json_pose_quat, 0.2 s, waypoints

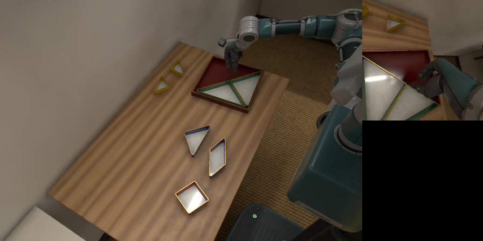R 497 -401 84, -24 14 -96, 80 -54 -27, 20, tips 15 30 125, 24 65 125, 6 64 125, -10 40 66, -21 39 60. Camera 167 436 908, 35 -47 -81, -83 -56 -3
{"arm": {"position": [0.497, -0.401, 0.084], "rotation": [0.116, -0.874, -0.466, 0.073], "gripper": 0.020, "thumb": [0.015, 0.030, 0.125], "index": [0.024, 0.065, 0.125], "middle": [0.006, 0.064, 0.125], "ring": [-0.010, 0.040, 0.066], "little": [-0.021, 0.039, 0.060]}}

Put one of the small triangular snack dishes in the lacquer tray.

{"arm": {"position": [0.537, -0.390, 0.088], "rotation": [0.105, -0.855, -0.503, 0.066], "gripper": 0.019, "index": [0.024, 0.064, 0.125], "ring": [-0.010, 0.041, 0.065]}}
